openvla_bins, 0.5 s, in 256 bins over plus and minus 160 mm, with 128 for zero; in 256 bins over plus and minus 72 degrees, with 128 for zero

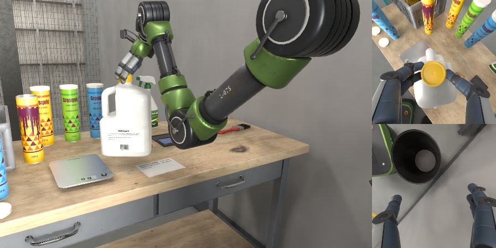R 722 326 1023, -3 96 27, 22 -26 94, 126, tips 0 -75 146, 12 74 147, -12 74 147. L -202 -158 960, -56 76 33, 20 -26 94, 39, tips 0 28 144, 12 -27 147, -12 -28 146. Camera 1318, 3 -96 -27

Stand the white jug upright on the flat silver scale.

128 128 128 128 128 128 255 128 128 128 128 128 128 128 128 128 48 139 100 129 98 119 48 128 128 128 128 128 128 128 128 128
